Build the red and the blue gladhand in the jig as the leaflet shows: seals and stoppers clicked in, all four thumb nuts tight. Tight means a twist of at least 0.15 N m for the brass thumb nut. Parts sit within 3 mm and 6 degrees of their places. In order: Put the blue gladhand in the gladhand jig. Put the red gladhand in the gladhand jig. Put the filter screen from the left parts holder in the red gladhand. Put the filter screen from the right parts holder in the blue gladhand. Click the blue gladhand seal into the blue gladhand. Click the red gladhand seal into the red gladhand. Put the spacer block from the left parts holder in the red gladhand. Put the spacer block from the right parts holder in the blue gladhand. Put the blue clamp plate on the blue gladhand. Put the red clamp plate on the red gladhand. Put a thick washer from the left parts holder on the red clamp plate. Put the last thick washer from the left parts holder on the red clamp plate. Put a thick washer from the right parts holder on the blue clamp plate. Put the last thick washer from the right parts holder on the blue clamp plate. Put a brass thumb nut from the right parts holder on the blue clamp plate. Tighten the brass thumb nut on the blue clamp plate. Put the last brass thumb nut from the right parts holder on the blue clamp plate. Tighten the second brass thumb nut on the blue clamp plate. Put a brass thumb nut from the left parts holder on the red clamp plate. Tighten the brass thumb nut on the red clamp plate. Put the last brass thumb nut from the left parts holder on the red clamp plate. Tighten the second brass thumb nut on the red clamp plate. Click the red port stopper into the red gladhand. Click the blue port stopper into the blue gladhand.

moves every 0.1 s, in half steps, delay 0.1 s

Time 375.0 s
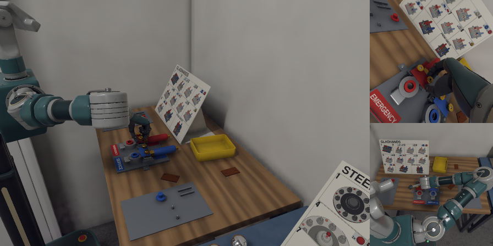C526 R449642501502600498568500573023t515528625i524566625m506566626r490540562l479540556e448565410

R500498500501420502500
R500498500501428502500r500501502
R500498500501434502500e492508482
R500498500501436502500e499528489
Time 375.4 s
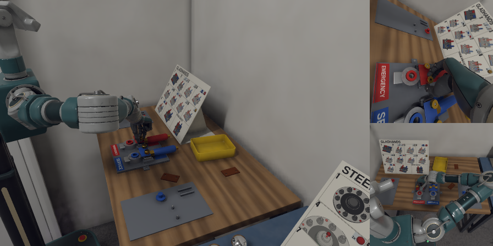C526 R449642501502600500521500598023t515528625i524566625m506566626r490540565l478539559e443564401

R500500500501434502500e505536497
R498500501500430500500
R498500501500424500500
R496498502498418501500
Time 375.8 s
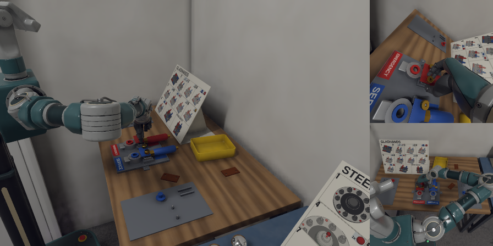C526 R450642501501600500476500597023t515528625i524566626m506566626r490540566l478539559e444569401

R498498501499406503500
R496500502499392503500e539512575
R496500502499382503500
R496500502498380501500e538500606
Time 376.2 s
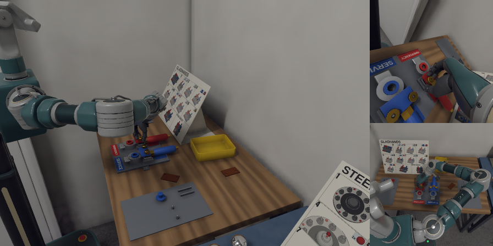C526 R450642501500600501421500561023t515528625i524566625m506566626r490540566l478539559e450572412

R497500503497382499500
R497498503497382499500e523492606
R496498502497382499500
R496500502497382499500e509492591
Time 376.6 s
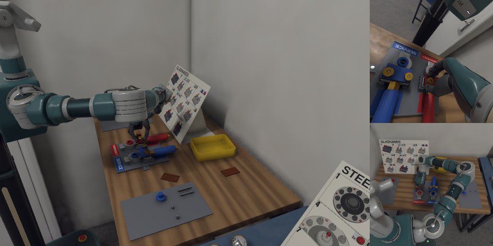C526 R450642501499600500401499484023t515528625i524566625m506566626r490540566l478539559e456572432

R496500502497382499500
R497500503498388496500e500488566
R499500503498426496500
R498498501
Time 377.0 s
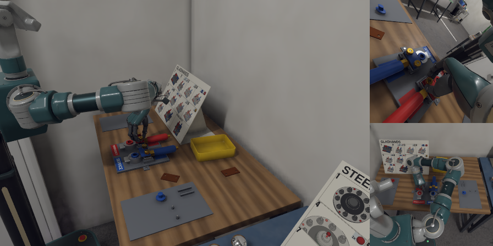C526 R449642502499600500441500419023t515528625i524566625m506566626r490540566l478539559e457571448

hold
hold
hold
Rt500506500i500495500m500494500
R498500501500504500500
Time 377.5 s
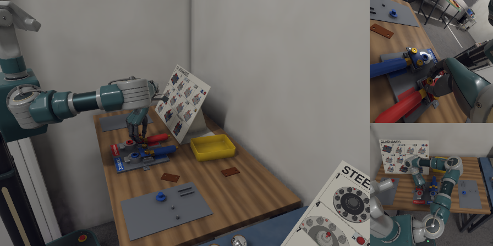C526 R450642502500600500445500416023t515528625i524566625m506566626r490540566l478539559e457570450

Ri500495500
R497500499500506500500t501508497i500498499m500498498
R497500499500512500500t500504499i500498500m500498499
R497500499500524500500i500498500
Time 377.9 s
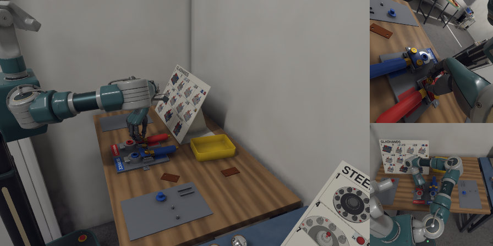C526 R450642502500600500443500418015t515531625i524561626m506561626r490540566l478539559e457570449

R497500499502556499500t500504499e501504473
R499500498501590497500t502513496i499495498m499495498r500500499l501500499
R500500496502612499500t503519494i498493497m499492496r500500497l501500497e498510428
R500500496502616499500t503515496i499495498m500493497
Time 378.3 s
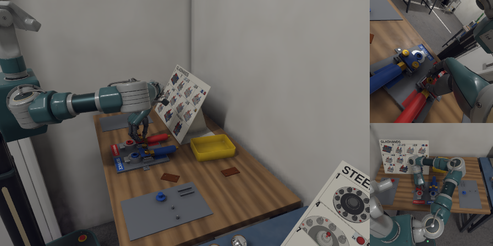C526 R450642502501600500413500451013t513533624i524560625m506562626r490540565l479539559e457572440

R498498496502616499500t504513496r500500497e487502409
R498498496502616499500t505513496i499494498m500492497r500500497l501501498
R498498496502618499500l501501498
R498498496502618499500t505512496i499495498r500500497l500501498e466500397
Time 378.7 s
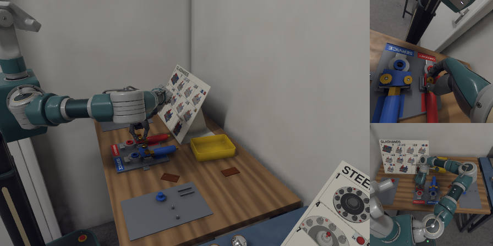C526 R450642501501600499402501519012t513534624i524560625m506562625r490540562l479539556e455572426

R497500497502616499500t505511497m500492497l500500498
R497500499502614499500i498494498r500501497l500500498
R497498499501602497500t504512496i498492497m500491496l500501498e463488429
R497500499501586497500t503513496r500501498l500501498
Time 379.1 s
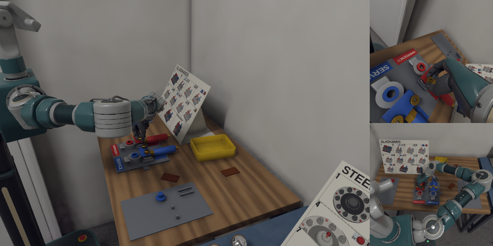C526 R450642501500600499445501584012t515535624i524561625m506562626r490540559l479540553e448572408

R497500499501576497500i498491497r500501498
R496500500501572497500t503514495i498490497m499490496l500501499
R496500500501572497500t503516494r500501499e487516477
R495500503501570497500r499502499e494536483
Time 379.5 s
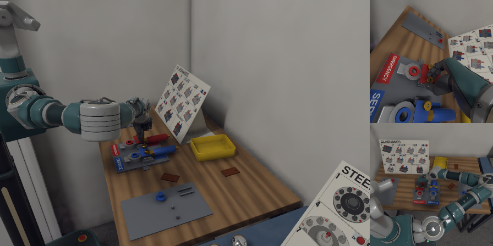C526 R450642501500600499498501600012t515535624i524561625m506561625r490542556l478541551e444569400

R496500502501576497500e501544493
R496500502500582500500i498490497
R497500503502590499500
R495500504501598497500
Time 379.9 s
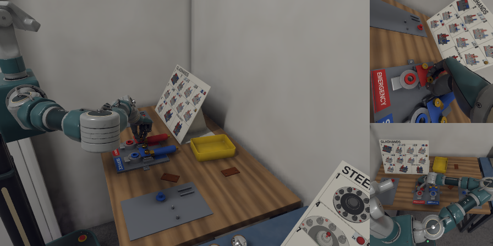C526 R450642501500600499548501588011t516535624i524561625m506560625r490543556l478542551e444576399

R496500506501606497500e549496592
R498500505502612499500t501516495m500493497
R498500505500616500500e546494629
R497500503499618498500
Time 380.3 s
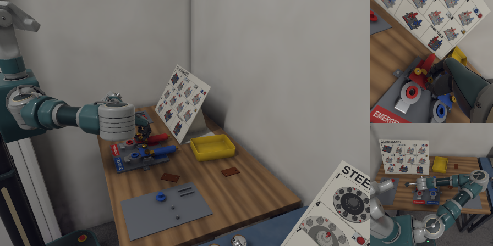C526 R450642501500600500593500536011t515534624i524560625m506560625r490543556l478542551e452576416

R495500504497616499500t503515495i499493497m500494497e524488628
R495500503498616501500i499494498e509454619
R496500502498612501500t504513496e497426607
R496498502499584498500t505515495i498493498m500492497e492438574
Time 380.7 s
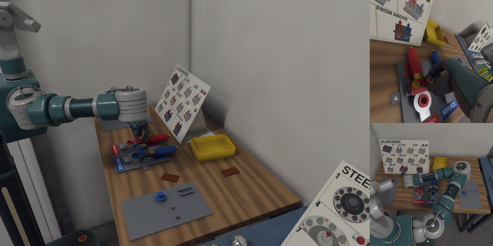C526 R449642502500600501591500458011t513534624i524560625m506561625r490543556l478542551e457573441

R498498501499548498500t504516495i498491497e493462536
R497498499500524500500
R497500499499516503500t504516495e496486511
R498500501499516503500
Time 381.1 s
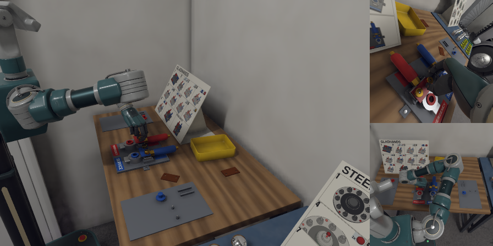C526 R449642502501600500565499424012t514534624i524560625m506560625r490543556l478542551e456564451

R498498501500516500500t504515495i498493497m500494497
R498500501500516500500t504514495
R496500502500516500500t504513496i498493498
R498498501500516500500t503516495i498492498m500493497
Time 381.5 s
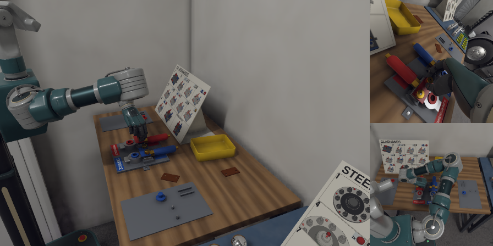C526 R449642502500600500558500418012t515534624i524560625m506560625r490543556l478542551e456563452

R491502504499512503500t503519493i498490496m500491496e496488515
R481508511498508505500i498490496e467412557
R492502502498514501500t503517494m499492496e426340589
R505496496501522497500t502517494i497486496m499490496e420356579
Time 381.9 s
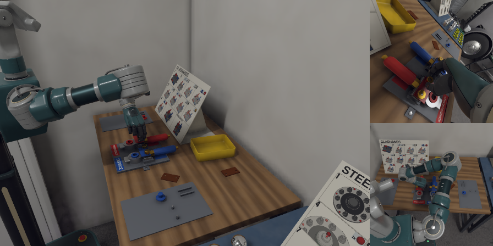C526 R448643502499600499550500414011t516536623i524562625m507561625r490543556l478542551e454557457

R506494495501522497500t502523491i497482494m499487494e447422547
R505496496502516499500t503525489i497484494e476472520
Rt503524491i497486495m500488495
Rt503521492i497488496m500490496
